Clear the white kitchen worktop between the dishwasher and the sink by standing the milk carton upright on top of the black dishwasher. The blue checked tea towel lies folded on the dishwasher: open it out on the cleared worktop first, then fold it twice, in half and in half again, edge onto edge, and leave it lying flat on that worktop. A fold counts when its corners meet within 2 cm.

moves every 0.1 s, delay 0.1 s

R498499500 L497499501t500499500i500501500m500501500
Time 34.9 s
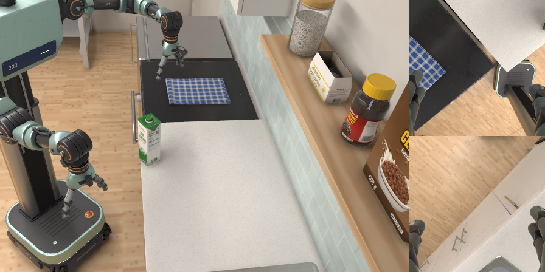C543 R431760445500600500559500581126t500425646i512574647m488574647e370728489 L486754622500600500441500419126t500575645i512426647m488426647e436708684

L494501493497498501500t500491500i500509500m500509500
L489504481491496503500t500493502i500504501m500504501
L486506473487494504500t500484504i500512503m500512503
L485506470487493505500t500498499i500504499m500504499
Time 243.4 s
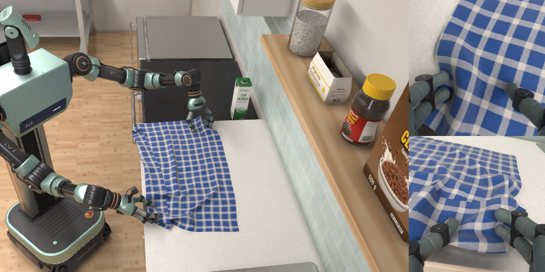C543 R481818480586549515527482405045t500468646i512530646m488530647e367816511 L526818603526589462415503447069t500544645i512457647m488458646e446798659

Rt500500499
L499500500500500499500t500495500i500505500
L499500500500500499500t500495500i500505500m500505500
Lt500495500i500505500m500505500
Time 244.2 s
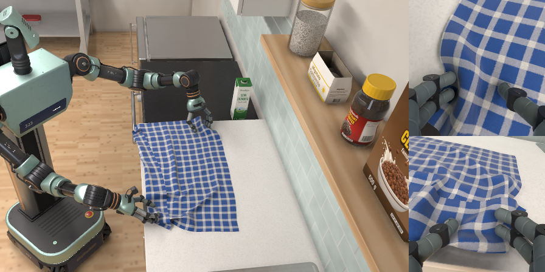C543 R481818480586549515527482405045t500468645i512530646m488530647e367816511 L526818604530589465415507447052t500535645i512467647m488465647e445799660

Lt500495500i500505500m500505500
L499500501501500499500t500495500i500506500m500505500
Lt500495500i500506500m500505500
L500500500501500499500t500495500i500506500m500505500
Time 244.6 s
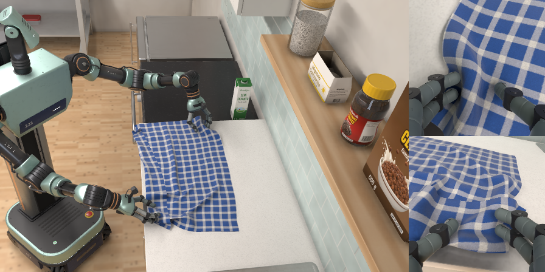C543 R481818480586549515527482405045t500468645i512530646m488530647e367816511 L526818604531589465415509448042t500530646i512473647m488470647e445799660

L500500500501500498500t500495500i500506500m500505500
L500500500501500498500t500495500i500506500m500505500
L499500500501500498500t500495500i500506500m500505500
Rt500499501m500500499 L499500500501500498500t500495500i500506500m500505500
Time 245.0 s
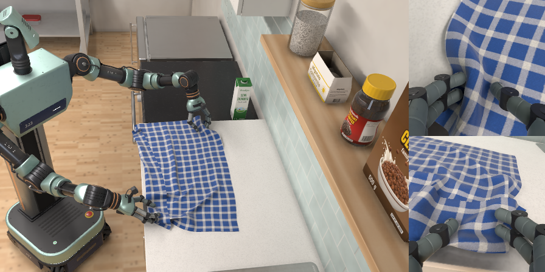C543 R481818480586549515527482405045t500468645i512530646m488530647e367816511 L526818604532588466415511448030t500525645i512479647m488475647e445799660

L500500501502500498500t500495500i500506500m500505500
L500500501502500497500t500495500i500506500m500505500
L499500500502500497500t500495500i500506500m500505500
Rm500500501 L499500500502500497500t500495500i500506500m500505500
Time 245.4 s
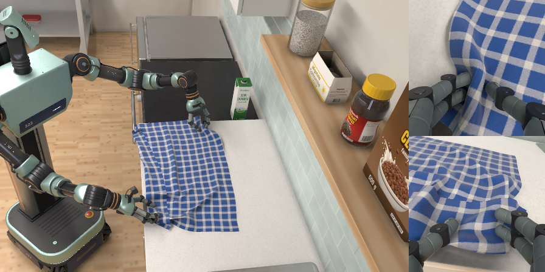C543 R481818480586549515527482405045t500468646i512530646m488531646e367816511 L526818604535588468416514448018t500519645i512486647m488481647e444799661

L500500500t500495500i500506500m500505500
L500500501501500498500t500496500i500506499m500505500
Lt500496500i500506499m500505500
L499500500t500495500i500506500m500505500
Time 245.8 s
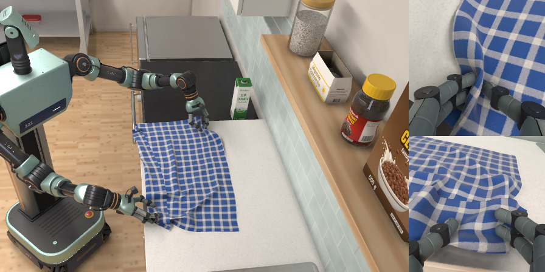C543 R481818480586549515527482405045t500468646i512530646m488531647e367816511 L527818604538587469416518448007t500513645i512493647m488486647e444800661

L500500500t500495500i500505500m500506500
Rt500500499 Lt500495500i500505500m500506500
L499499499t500494500i500504499m500507499
L498499499t500494499m500507499
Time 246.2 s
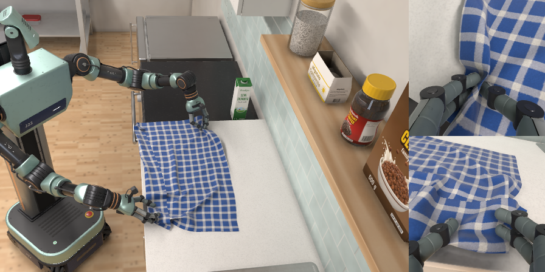C543 R481818480586549515527482405045t500468646i512530646m488531647e367816511 L527818604538587470416519448000t500510646i512496648m488489648e444800661

L498498499t500498499m500507499
Rm500499500 L498497500m500507499
L499495500m500508499
L499494500t500486494i500512494m500509495
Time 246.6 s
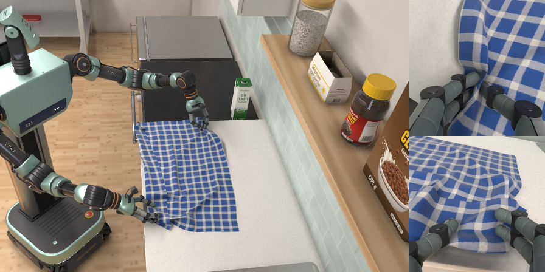C543 R481818480586549515527482405045t500468645i512530646m488531647e367816511 L527817604538587470416518448000t500510647i512495648m488494648e444800661

L499493499t500475487i500521489m500516491
L499493500t500466478i500528483m500524485
Rt500500501
Lm500523486
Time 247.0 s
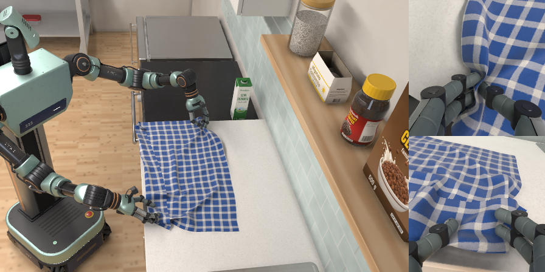C543 R481818480586549515527482405045t500468645i512530646m488530647e367816511 L527815604538587470416518448000t500508646i512496648m488496647e445799661

hold
hold
R501500500 L501499500
R503500500 L503499501
R505500501 L507499503
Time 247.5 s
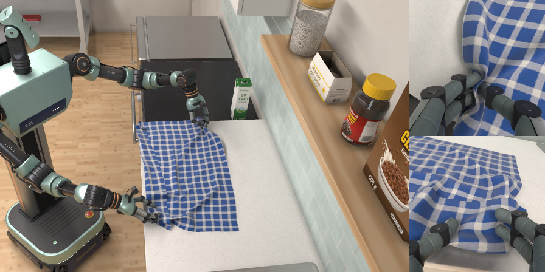C543 R482818480586549515527482405045t500469646i512530646m488530647e367816511 L528815604538587470416518448000t500508646i512496648m488497646e445799661

R507500501 L511500504
R509500501 L512500504
R509500501 L512500504
R509500502 L513499504
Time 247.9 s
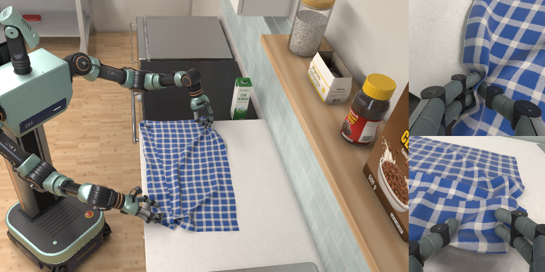C543 R485818480586549515527482405044t500469646i512530646m488530647e369813510 L533815606538587469416518448000t500508646i512496648m488497646e446799657

R509500502 L513499504
R509500501t500499499 L512499505
R509500501 L512499505
R509500502 L512499504
